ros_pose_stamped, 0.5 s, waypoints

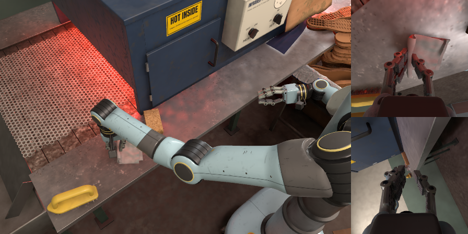R 415 -114 46, 60 77 -23, -37 0 -93, 20. L 580 469 25, 1 -1 -100, -49 -87 1, 3. Camera 38 615 934, 47 -36 -81, -61 -79 0
right_pose: {position: {x: 0.4147, y: -0.1140, z: 0.0464}, orientation: {x: -0.697, y: 0.362, z: -0.114, w: 0.608}}
right_gripper: {position: 0.0196}
left_pose: {position: {x: 0.5801, y: 0.4695, z: 0.0249}, orientation: {x: 0.967, y: -0.254, z: 0.006, w: 0.006}}
left_gripper: {position: 0.0034}

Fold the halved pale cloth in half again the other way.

right_pose: {position: {x: 0.4148, y: -0.1141, z: 0.0464}, orientation: {x: -0.697, y: 0.361, z: -0.114, w: 0.608}}
left_pose: {position: {x: 0.5825, y: 0.4849, z: 0.0246}, orientation: {x: 0.997, y: -0.074, z: 0.023, w: 0.001}}
left_gripper: {position: 0.0057}
